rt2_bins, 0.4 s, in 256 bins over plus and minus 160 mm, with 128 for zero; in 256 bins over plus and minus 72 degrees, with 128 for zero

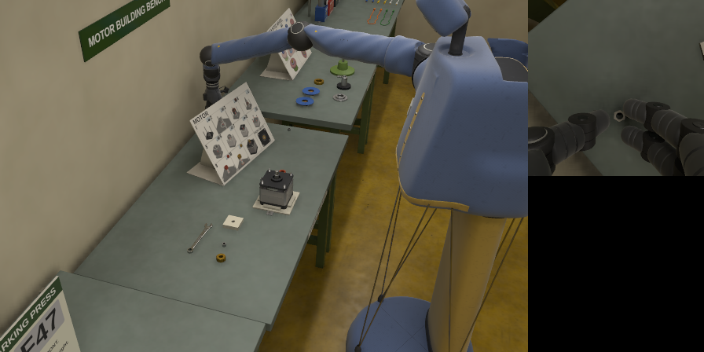R 973 -619 40, 0 0 -100, -65 76 0, 12, tips 0 -18 177, 15 17 178, -15 17 178. Base. Camera 417 1676 1319, 11 -82 -56, -99 -14 0

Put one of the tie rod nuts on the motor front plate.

0 128 129 116 128 127 128 235 128 128 128 128 128 128 128 128 128 128 128 128
